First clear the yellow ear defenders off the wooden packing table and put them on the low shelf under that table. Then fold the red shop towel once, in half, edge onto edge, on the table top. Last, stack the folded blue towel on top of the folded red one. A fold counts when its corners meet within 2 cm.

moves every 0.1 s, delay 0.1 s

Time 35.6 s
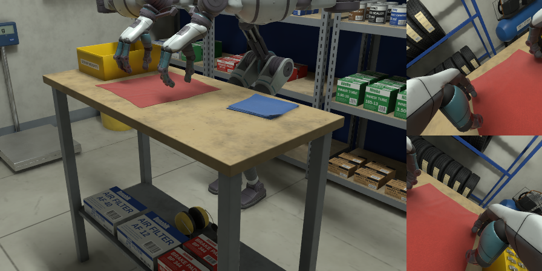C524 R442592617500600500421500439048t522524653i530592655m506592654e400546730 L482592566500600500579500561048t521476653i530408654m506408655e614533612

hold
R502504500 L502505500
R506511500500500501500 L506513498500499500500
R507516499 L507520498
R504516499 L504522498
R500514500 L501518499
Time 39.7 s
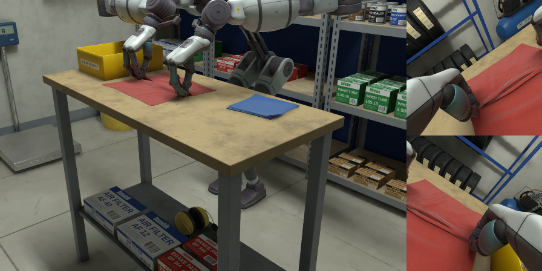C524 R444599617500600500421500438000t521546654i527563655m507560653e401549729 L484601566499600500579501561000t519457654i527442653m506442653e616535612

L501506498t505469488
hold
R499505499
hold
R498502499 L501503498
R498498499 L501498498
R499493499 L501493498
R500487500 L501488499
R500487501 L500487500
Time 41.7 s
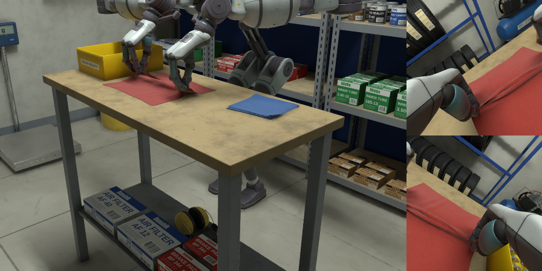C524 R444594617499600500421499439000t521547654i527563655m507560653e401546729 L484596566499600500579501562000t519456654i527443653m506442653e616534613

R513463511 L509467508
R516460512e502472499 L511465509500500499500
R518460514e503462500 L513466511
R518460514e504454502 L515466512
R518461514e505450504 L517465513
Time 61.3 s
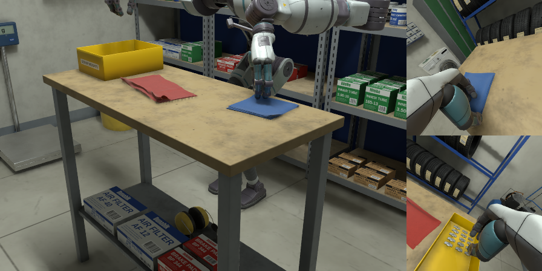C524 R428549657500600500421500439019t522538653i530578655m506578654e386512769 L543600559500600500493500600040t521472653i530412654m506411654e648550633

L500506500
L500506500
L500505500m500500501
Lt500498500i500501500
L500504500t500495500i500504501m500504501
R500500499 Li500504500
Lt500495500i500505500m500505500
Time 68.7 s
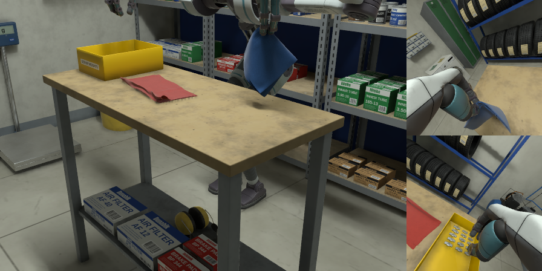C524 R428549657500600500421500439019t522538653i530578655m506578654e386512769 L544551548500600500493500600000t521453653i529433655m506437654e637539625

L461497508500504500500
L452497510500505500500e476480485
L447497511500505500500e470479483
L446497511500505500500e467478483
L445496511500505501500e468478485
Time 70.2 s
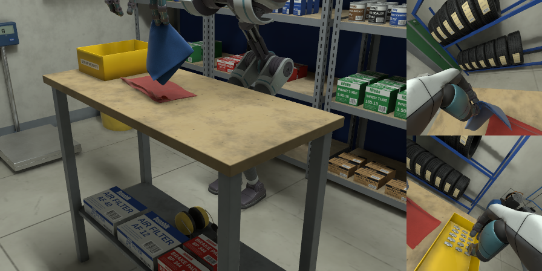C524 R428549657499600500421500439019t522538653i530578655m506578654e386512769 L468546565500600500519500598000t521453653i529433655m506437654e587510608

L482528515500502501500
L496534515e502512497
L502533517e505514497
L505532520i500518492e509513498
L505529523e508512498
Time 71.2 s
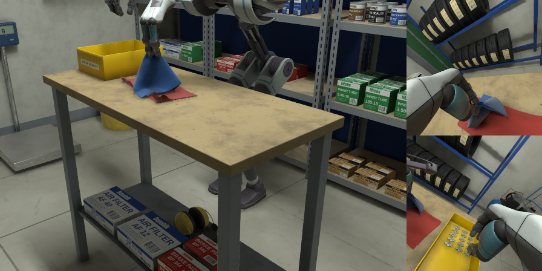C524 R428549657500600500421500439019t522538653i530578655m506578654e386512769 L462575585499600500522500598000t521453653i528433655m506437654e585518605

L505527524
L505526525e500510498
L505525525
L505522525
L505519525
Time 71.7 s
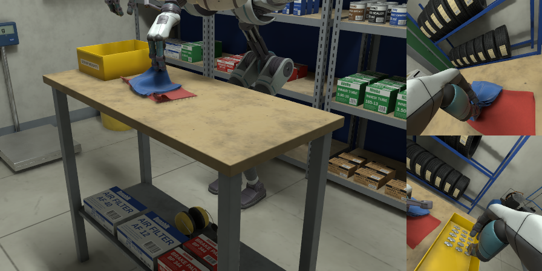C524 R428549657500600500421500439019t522538653i530578655m506578654e386512769 L465590598499600500522500598000t521453653i528433655m506437654e585522605

L505516523
L504513518
L502507509
hold
L500500500
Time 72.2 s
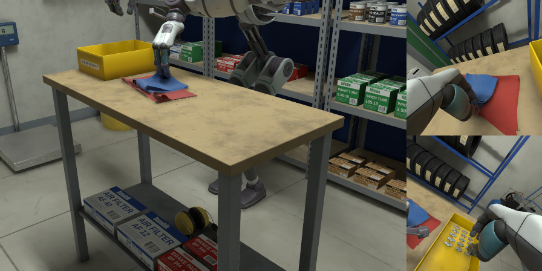C524 R428549657500600500421500439019t522538653i530578655m506578654e386512769 L467597608499600500522500598000t521453653i528433655m506437654e584523604

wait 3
Lt503477491i501515494m501504497
L500500501499500499500t502494497i501501498m500492500
L500499502t500513500i501482501m500484501
Lt500521500i500484500m500480501
L500499502t500522501i500481500m500485500
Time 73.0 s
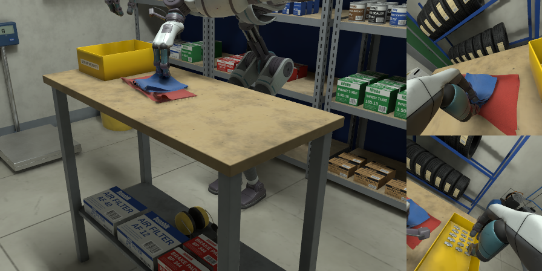C524 R428549657500600500421500439019t522538653i530578655m506578654e386512769 L467597609500600499522500598003t522453652i530429654m506430654e583523604

L501499504t500511500i500491499m500488500
L502499506t500503500m500494500
L502499508
L502500510i500501500
L502499512
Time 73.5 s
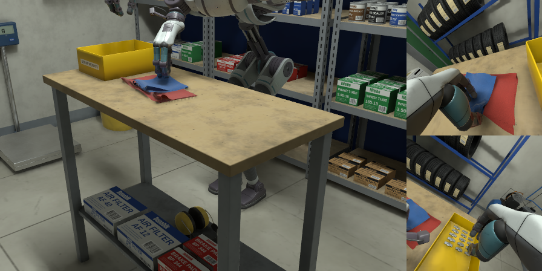C524 R428549657500600500421500439019t522538653i530578655m506578654e386512769 L468596611500600499522500598041t522473653i530411654m506412654e583523604

L503493513e499499500
L503483514e502497500
L503470511
L504460504
L510456493
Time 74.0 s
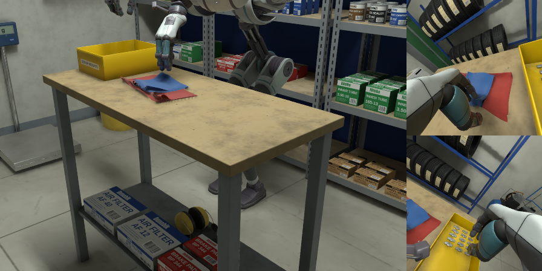C524 R428549657500600500421500439019t522538653i530578655m506578654e386512769 L469590617500600499522501598040t522473653i530412654m506412654e583520604

L519458483
L527464472e538504508
R501500499500499500500 L532471464
L534476460
R500500500 L534476461
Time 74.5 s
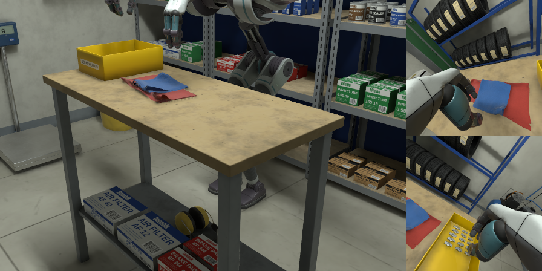C524 R428549657500600500421500439019t522538653i530578655m506578654e385512769 L479570607500600500522500598040t522473653i530412654m506412654e599519608

L532476463
L530478466
L524483473e520511507
L517489481
L508495490
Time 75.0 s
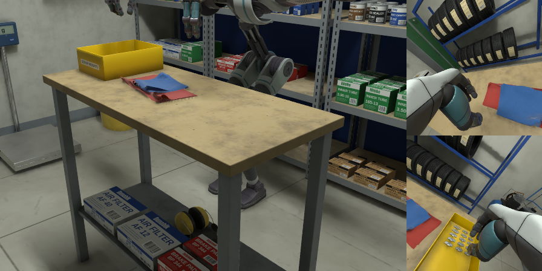C524 R429549658500600500421500438019t522538653i530578655m506578654e385512769 L495558589500600500522500597040t522473653i530412654m506412654e615524614

hold
hold
hold
hold
hold
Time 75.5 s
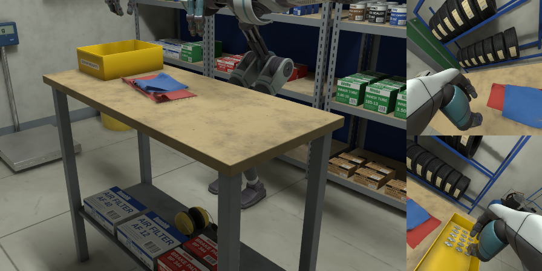C524 R429549657500600500421500438019t522538653i530578655m506578654e385512769 L497557586500600500522500598040t522473653i530412654m506412654e617525614

hold
L499500501
hold
hold
hold
hold
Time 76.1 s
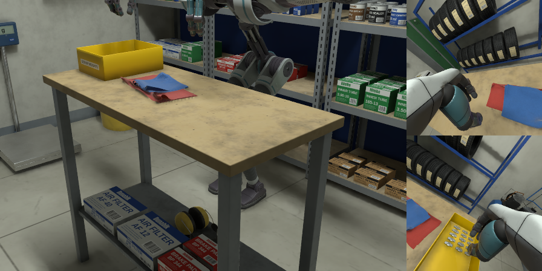C524 R428549658500600500421500438019t522538653i530578655m506578654e385512769 L497557586500600500522500598040t522473653i530412654m506412654e617525614

hold
hold
hold
hold
hold
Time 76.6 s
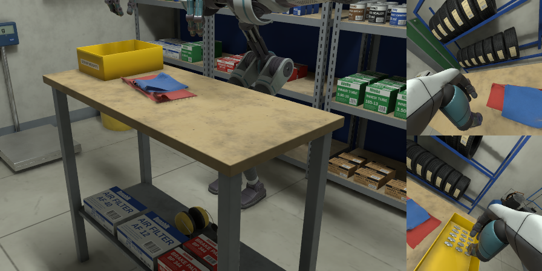C524 R428549658500600500421500438019t522538653i530578655m506578654e385512769 L497557586500600500522500598040t522473653i530412654m506412654e617525614

done
